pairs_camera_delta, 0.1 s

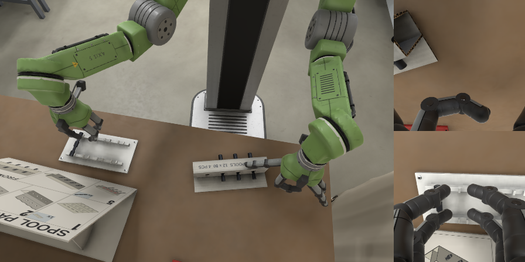R -326 2 705, -6 44 89, 99 16 -2, 20, tips 19 -18 146, 18 18 146, -18 18 147, -18 -18 146. L 238 152 655, -9 58 81, 95 30 -11, 126, tips 18 99 131, 18 -111 121, -18 22 97, -18 103 128. Base. Camera 692, -1 -45 -89

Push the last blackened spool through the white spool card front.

R: position x=-33 y=+1 z=+2 rotation rx=+2.6 ry=-0.1 rz=+2.4 grip=+1 thumb thumb_x=+0 thumb_y=+0 thumb_z=+0 middle middle_x=+0 middle_y=+0 middle_z=+0 ring ring_x=+0 ring_y=+0 ring_z=+0 | L: position x=+1 y=+2 z=+7 rotation rx=-0.8 ry=+2.3 rz=-1.0 index index_x=+0 index_y=+16 index_z=+16 middle middle_x=+0 middle_y=+0 middle_z=+0 | base forward=+0 left=+0 turn_left=+0.0
